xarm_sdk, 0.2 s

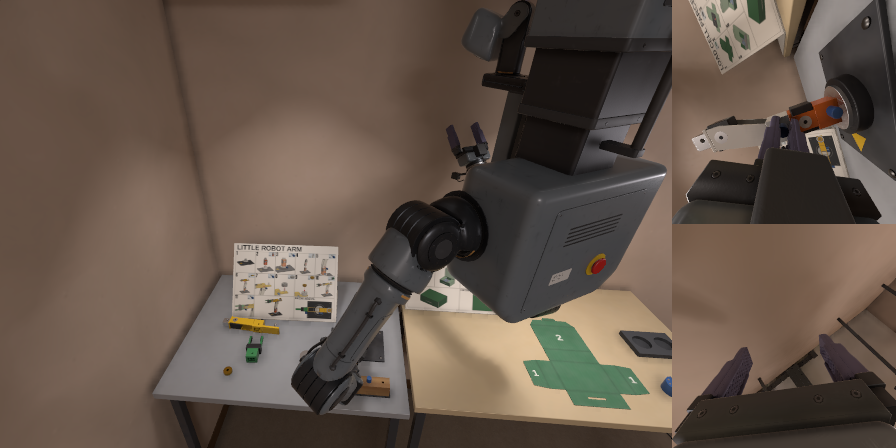R 502 -247 735, 68 0 73, 0 100 0, 94. L 366 178 120, 74 -66 -13, 23 44 -87, 14. Base. Camera -361 591 1017, 79 -35 -50, -40 -92 1
right.set_servo_cartesian([502.4, -247.3, 735.2, 0.3, 43.0, 0.1])
right.set_gripper_position(850)
left.set_servo_cartesian([366.1, 177.7, 119.9, -98.6, 28.7, -135.6])
left.set_gripper_position(130)
base.move(0.0, 0.0, 0.0)

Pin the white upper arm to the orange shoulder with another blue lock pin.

left.set_servo_cartesian([369.7, 176.3, 120.0, -98.6, 28.7, -135.6])
left.set_gripper_position(229)
